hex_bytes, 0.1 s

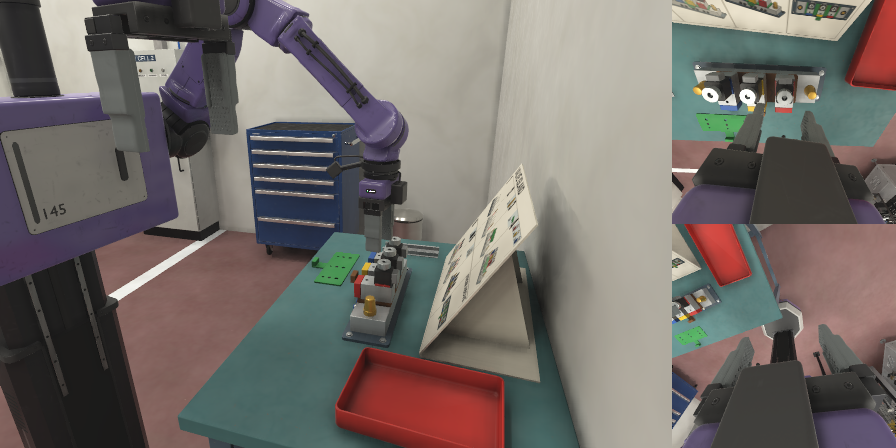R -138 44 369, 0 100 0, -47 0 -88, 94. L 78 299 713, 0 100 0, -44 0 -90, 54. Base. Camera 468, -1 35 94, 100 2 0

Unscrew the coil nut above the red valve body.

80080080080080080000081F8078418007FF7A5927800800800
